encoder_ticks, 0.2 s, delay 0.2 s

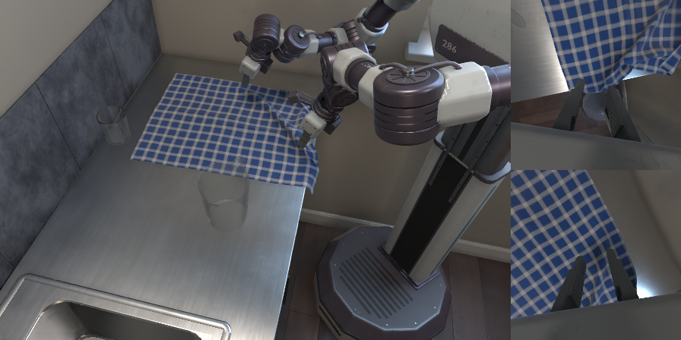R joints -11 29 17 115 24 -107 26, 323 -536 91, 1 -41 -91, -87 -45 19, 36. L joints 82 -18 -110 95 -58 -20 -51, 338 -216 110, 9 -30 -95, -94 -35 2, 36. Torso joints 931. Camera 837 351 869, -33 -55 -76, -85 52 0
1923,2377,2241,3355,2326,827,2341,36,2987,1845,798,3124,1387,1826,1470,36,931

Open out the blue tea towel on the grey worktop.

1812,2230,2311,3502,2397,762,2212,36,2951,1834,757,3052,1410,1836,1419,36,931
